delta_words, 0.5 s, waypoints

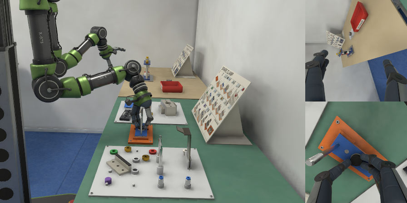R -31 435 1123, 0 100 0, -71 0 70, 21, tips 0 -20 145, 12 18 146, -12 17 146. L -213 256 1801, 55 50 67, -32 87 -38, 126, tips 0 75 145, 12 -74 147, -12 -74 147. Base. Camera 1282, 1 28 96, 100 -4 0

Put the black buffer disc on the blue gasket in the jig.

R down 4 tipaway 0 close 15t500507498i500493498m500495498 L right 0 B500500500
